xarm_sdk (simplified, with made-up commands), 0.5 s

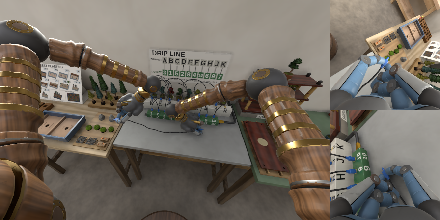R 689 -134 15, 21 -67 -71, -22 67 -70, 0, tips 0 33 125, 15 1 175, 0 -27 67, -14 1 175. L 552 344 186, -22 67 -70, -21 67 71, 0, tips 0 -33 125, 15 0 177, 0 27 67, -13 0 175. Base. Camera 120 15 700, 72 12 -68, 16 -99 0
right.set_servo_cartesian([689.2, -133.9, 15.0, -135.3, -0.4, -162.1])
right.set_gripper_position(0)
right.move_thumb(0.0, 33.2, 125.2)
right.move_index(14.6, 1.0, 175.4)
right.move_middle(-0.1, -26.5, 67.3)
right.move_ring(-14.0, 1.0, 175.2)
left.set_servo_cartesian([551.7, 344.3, 185.8, 134.8, -0.3, -162.3])
left.set_gripper_position(0)
left.move_thumb(0.0, -33.0, 124.6)
left.move_index(15.0, 0.4, 176.6)
left.move_middle(-0.1, 26.6, 67.2)
left.move_ring(-12.7, -0.4, 175.4)
base.move(0.0, 0.0, 0.0)

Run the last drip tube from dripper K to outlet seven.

right.set_servo_cartesian([691.1, -137.7, 72.5, -137.4, -0.6, -163.0])
right.move_thumb(0.0, 34.7, 121.5)
right.move_index(9.0, 1.7, 173.3)
right.move_middle(0.9, 8.4, 26.2)
right.move_ring(-9.1, 2.4, 172.5)
left.set_servo_cartesian([555.7, 333.5, 203.0, 136.9, -0.2, -161.3])
left.set_gripper_position(1)
left.move_thumb(0.0, -34.1, 120.5)
left.move_index(5.7, 0.3, 171.8)
left.move_middle(1.0, -8.2, 26.2)
left.move_ring(-3.2, -0.2, 170.1)
